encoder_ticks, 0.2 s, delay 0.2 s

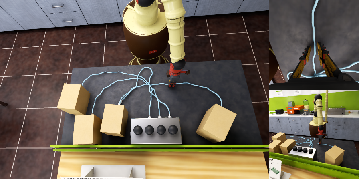R joints -8 14 50 93 -7 23 116, 500 55 21, 0 -5 -100, 98 -20 1, 28. Torso joints 259. Base. Camera 940 -188 1148, -38 -2 -93, 22 97 -11
1953,2212,2614,3110,1965,2309,3372,28,259,0,0,2048

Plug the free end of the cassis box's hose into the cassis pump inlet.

1955,2216,2613,3110,1974,2312,3362,0,259,0,0,2048
